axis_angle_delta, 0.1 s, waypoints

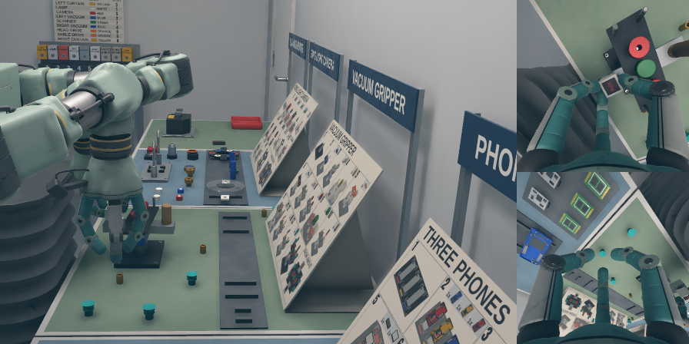R 355 -254 149, 0 1 -100, -22 97 1, 29, tips 0 -23 146, 20 11 146, -19 12 147. L 287 38 106, 10 32 -94, 100 -5 9, 20, tips 0 33 146, 8 -6 146, -8 -6 147. Base. Camera 504 -1087 523, 8 96 -28, 100 -7 4

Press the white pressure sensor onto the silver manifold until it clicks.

right position: 0.0 0.0 0.0; rotation: -0.49 -0.16 0.86 0.7; gripper: 2.9; thumb: 0.0 0.2 0.0; index: 0.0 0.0 0.0; middle: 0.1 0.0 0.0
left position: 0.0 -0.1 -0.9; gripper: 0.6; thumb: 0.0 -1.4 -0.5; index: -0.5 0.9 -0.4; middle: 0.6 1.0 -0.5
base: 0.0 0.0 0.0
